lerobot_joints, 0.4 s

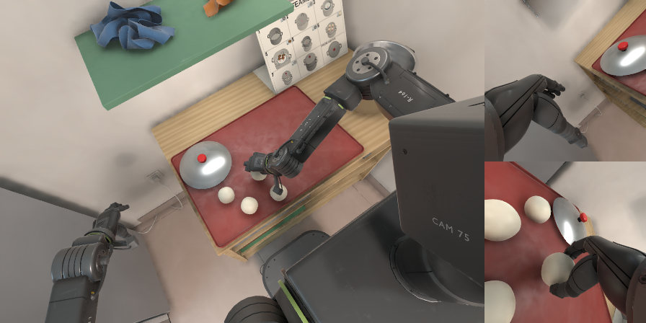R joints 82 23 -119 116 24 -64 76, 433 -4 58, 16 -18 -97, 77 64 0, 49, tips 13 9 104, 20 72 105, 5 71 105, -8 34 50, -18 34 45. L joints 122 99 -126 120 -110 48 -160, 449 406 208, 9 -1 -100, -99 14 -9, 81, tips 13 10 103, 18 -89 104, 3 -90 105, -11 -90 102, -24 -88 86. Torso joints 738. Base. Camera 133 146 793, 44 -15 -89, -53 -84 -13
{"right_j1.pos": 82.2, "right_j2.pos": 22.6, "right_j3.pos": -119.0, "right_j4.pos": 116.5, "right_j5.pos": 23.8, "right_j6.pos": -64.4, "right_j7.pos": 75.7, "right_grip.pos": 61, "right_thumb_x.pos": 12.6, "right_thumb_y.pos": 9.5, "right_thumb_z.pos": 104.4, "right_index_x.pos": 19.8, "right_index_y.pos": 72.1, "right_index_z.pos": 105.5, "right_middle_x.pos": 5.1, "right_middle_y.pos": 70.8, "right_middle_z.pos": 105.2, "right_ring_x.pos": -8.0, "right_ring_y.pos": 33.6, "right_ring_z.pos": 49.9, "right_little_x.pos": -17.8, "right_little_y.pos": 33.6, "right_little_z.pos": 44.8, "left_j1.pos": 121.6, "left_j2.pos": 99.2, "left_j3.pos": -126.2, "left_j4.pos": 119.9, "left_j5.pos": -109.7, "left_j6.pos": 47.5, "left_j7.pos": -160.3, "left_grip.pos": 100, "left_thumb_x.pos": 12.7, "left_thumb_y.pos": 10.3, "left_thumb_z.pos": 103.3, "left_index_x.pos": 17.7, "left_index_y.pos": -89.0, "left_index_z.pos": 104.3, "left_middle_x.pos": 3.3, "left_middle_y.pos": -89.5, "left_middle_z.pos": 105.2, "left_ring_x.pos": -10.5, "left_ring_y.pos": -90.1, "left_ring_z.pos": 102.1, "left_little_x.pos": -23.7, "left_little_y.pos": -87.9, "left_little_z.pos": 85.7, "t1.pos": 737.5, "forward.pos": 0.0, "left.pos": 0.0, "turn_left.pos": 0.0}

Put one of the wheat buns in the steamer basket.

{"right_j1.pos": 84.9, "right_j2.pos": 22.9, "right_j3.pos": -118.3, "right_j4.pos": 118.4, "right_j5.pos": 26.6, "right_j6.pos": -65.1, "right_j7.pos": 75.2, "right_grip.pos": 43, "right_thumb_x.pos": 13.5, "right_thumb_y.pos": 22.6, "right_thumb_z.pos": 103.4, "right_index_x.pos": 19.1, "right_index_y.pos": 65.2, "right_index_z.pos": 105.4, "right_middle_x.pos": 5.2, "right_middle_y.pos": 64.1, "right_middle_z.pos": 104.3, "right_ring_x.pos": -8.0, "right_ring_y.pos": 34.6, "right_ring_z.pos": 47.2, "right_little_x.pos": -17.9, "right_little_y.pos": 34.5, "right_little_z.pos": 43.1, "left_j1.pos": 121.6, "left_j2.pos": 99.2, "left_j3.pos": -126.2, "left_j4.pos": 119.9, "left_j5.pos": -109.7, "left_j6.pos": 47.6, "left_j7.pos": -160.3, "left_grip.pos": 100, "left_thumb_x.pos": 12.6, "left_thumb_y.pos": 10.3, "left_thumb_z.pos": 103.3, "left_index_x.pos": 17.7, "left_index_y.pos": -89.0, "left_index_z.pos": 104.3, "left_middle_x.pos": 3.3, "left_middle_y.pos": -89.5, "left_middle_z.pos": 105.2, "left_ring_x.pos": -10.5, "left_ring_y.pos": -90.1, "left_ring_z.pos": 102.1, "left_little_x.pos": -23.7, "left_little_y.pos": -87.9, "left_little_z.pos": 85.7, "t1.pos": 737.2, "forward.pos": 0.0, "left.pos": -0.1, "turn_left.pos": 0.0}
